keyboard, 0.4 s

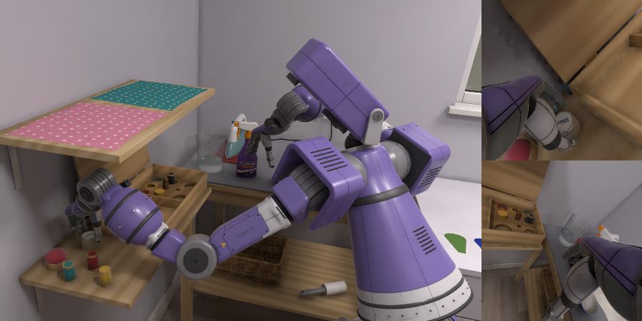R 91 493 1174, 0 100 0, -58 0 81, 96, tips 15 -12 123, 21 106 124, 4 106 125, -13 107 122. L -380 636 918, 5 100 7, 81 0 -58, 53, tips 15 -13 124, 24 -81 125, 6 -81 125, -10 -40 66. Base. Camera 676, 2 40 92, 100 -6 0

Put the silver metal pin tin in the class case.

L> f3 x4 thumb 0 -4 0 index 0 3 0 middle 0 3 0
